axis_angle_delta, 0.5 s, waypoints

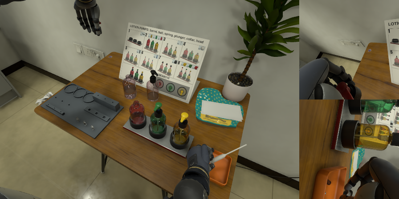R 424 -291 54, 46 -62 -64, 80 60 -1, 1, tips 16 36 125, 16 59 125, 6 44 68, -10 41 60, -21 40 55. L 652 234 331, 0 0 -100, -71 -70 0, 21, tips 15 -27 124, 21 -65 126, 4 -62 125, -13 -57 121, -28 -60 109. Base. Camera 136 -197 604, 64 27 -72, 37 -93 -1

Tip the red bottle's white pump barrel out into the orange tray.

right position: 1.0 -1.1 4.3; rotation: 0.78 0.63 0.00 22.6; gripper: 0.0; thumb: 0.1 0.6 -0.2; index: 0.1 -0.5 -0.2; middle: 0.0 0.0 0.0; ring: 0.0 0.0 0.0; little: 0.0 0.0 0.0
left position: 0.0 0.0 0.0; gripper: 0.6; thumb: 0.2 -2.1 -0.6; index: 0.0 1.6 -0.6; middle: 0.0 0.5 -0.2; ring: 0.0 -0.1 0.0; little: 0.0 0.0 0.0
base: 0.0 0.0 0.0
